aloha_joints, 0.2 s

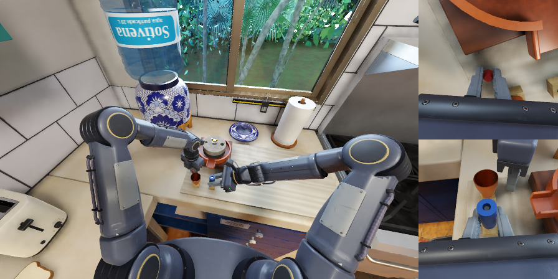R joints 14 46 27 119 55 19 -135, 402 39 73, 7 82 -57, 100 -8 0, 24. L joints -3 43 8 100 -36 47 8, 474 140 29, 0 0 -100, -48 -88 0, 17. Torso joints 578. Base. Camera 55 9 694, 70 8 -71, 12 -99 0
[-0.054, 0.743, 0.142, 1.752, -0.628, 0.814, 0.137, 0.15, 0.242, 0.801, 0.466, 2.076, 0.966, 0.329, -2.351, 0.22, 0.578, 0.000, 0.000, 0.000]

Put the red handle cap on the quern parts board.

[-0.053, 0.750, 0.138, 1.755, -0.632, 0.804, 0.139, 0.00, 0.242, 0.801, 0.466, 2.076, 0.966, 0.329, -2.351, 0.00, 0.578, 0.000, 0.000, 0.000]
